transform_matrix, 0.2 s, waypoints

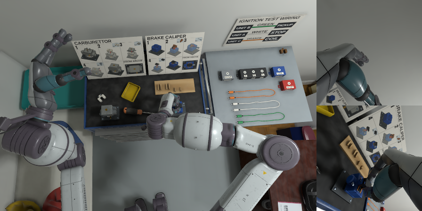R 664 -344 96, -6 -59 -81, 97 -23 9, 7, tips 21 39 153, 23 77 154, 9 55 83. L 757 -32 610, 34 -93 17, -94 -32 14, 119, tips 21 14 152, 30 -130 154, 6 -130 154. Base. Camera 443 -180 1077, 24 -7 -97, -26 -96 0
right matrix: 0.235 0.970 -0.063 0.664 0.779 -0.226 -0.585 -0.344 -0.582 0.089 -0.808 0.096; gripper: 0.007; thumb: 0.021 0.039 0.153; index: 0.023 0.077 0.154; middle: 0.009 0.055 0.083
left matrix: 0.073 -0.937 0.341 0.757 0.201 -0.321 -0.925 -0.032 0.977 0.136 0.165 0.610; gripper: 0.119; thumb: 0.021 0.014 0.152; index: 0.030 -0.130 0.154; middle: 0.006 -0.130 0.154
base: 0.000 0.000 0.000

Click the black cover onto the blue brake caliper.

right matrix: 0.235 0.970 -0.063 0.664 0.779 -0.226 -0.585 -0.344 -0.581 0.088 -0.809 0.095; gripper: 0.000; thumb: 0.021 0.042 0.152; index: 0.024 0.074 0.153
left matrix: 0.073 -0.937 0.341 0.757 0.202 -0.321 -0.926 -0.032 0.977 0.136 0.165 0.610; thumb: 0.021 0.013 0.152
